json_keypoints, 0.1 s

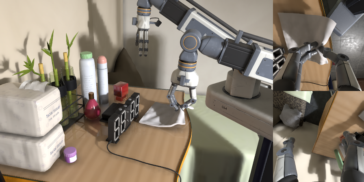R 300 -554 185, 6 -8 -99, 39 92 -6, 126, tips 0 -75 146, 12 74 147, -12 74 147. L 357 -204 52, 3 -6 -100, -55 83 -7, 0, tips 0 8 143, 12 -9 145, -12 -9 145. Camera 929 377 476, -50 -76 -41, -84 55 1
{"right": {"points": [293.6, -543.3, 304.1, 272.0, -620.7, 188.9, 328.7, -486.3, 180.6], "thumb": [0.0, -74.9, 145.6], "index": [11.5, 73.6, 146.7], "middle": [-11.5, 73.6, 146.7]}, "left": {"points": [352.9, -197.1, 172.0, 351.4, -195.9, 51.6, 362.5, -212.7, 53.0], "thumb": [0.0, 8.2, 142.8], "index": [11.5, -9.1, 144.7], "middle": [-11.5, -9.0, 145.1]}}

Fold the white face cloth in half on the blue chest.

{"right": {"points": [293.8, -543.4, 304.1, 272.1, -620.7, 188.8, 328.8, -486.3, 180.6]}, "left": {"points": [364.2, -216.9, 184.4, 364.9, -218.1, 64.0, 375.8, -234.8, 65.9], "thumb": [0.0, 5.8, 141.9], "index": [11.5, -6.7, 143.7], "middle": [-11.5, -6.6, 144.2]}}
